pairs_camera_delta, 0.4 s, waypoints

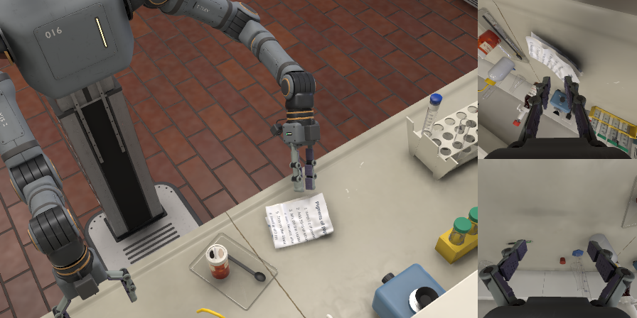R -253 294 1030, 22 78 59, 84 -46 29, 106. L 155 57 1298, 7 99 9, 78 -11 62, 26. Camera 2029, -8 -63 -78

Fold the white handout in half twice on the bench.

R: position x=+0 y=+0 z=+0 rotation rx=-0.1 ry=+0.0 rz=+0.0 grip=+1 | L: position x=+14 y=-20 z=+16 rotation rx=-12.6 ry=-29.0 rz=-0.7
